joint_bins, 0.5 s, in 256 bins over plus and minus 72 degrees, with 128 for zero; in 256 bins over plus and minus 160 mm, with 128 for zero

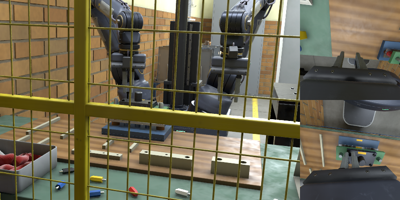R joints 1 18 36 109 -29 71 -145, 368 -96 154, 0 0 -100, -22 98 0, 8. L joints -6 11 0 102 -21 70 14, 414 239 165, 0 0 -100, 0 -100 0, 37. Torso joints 480. Base. Camera 1566 296 376, -95 -25 -20, -26 96 4

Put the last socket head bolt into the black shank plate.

128 129 127 130 127 126 129 1 128 128 128 128 128 128 128 85 128 128 128 128
